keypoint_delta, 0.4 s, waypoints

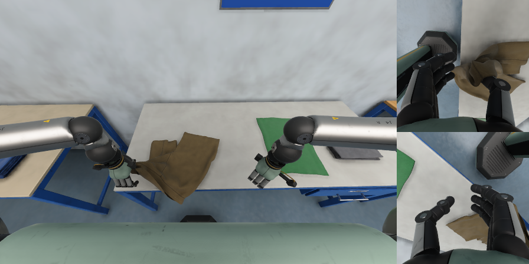R 269 584 205, 1 100 1, -71 1 -71, 32, tips 0 -26 145, 23 24 147, 0 24 146, -23 23 147. L -292 584 205, 0 100 0, 1 0 100, 32, tips 0 25 145, 23 -23 147, 0 -24 146, -23 -23 146. Base. Head 0 52. Camera 1577, 0 79 61, 100 0 0

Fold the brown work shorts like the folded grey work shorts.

R500500500497500497503500503t500500500i500500500m500500500r500500500 L503500505501500494500499503t500500500i500500500m500500500r500500501 B501498509 E500500
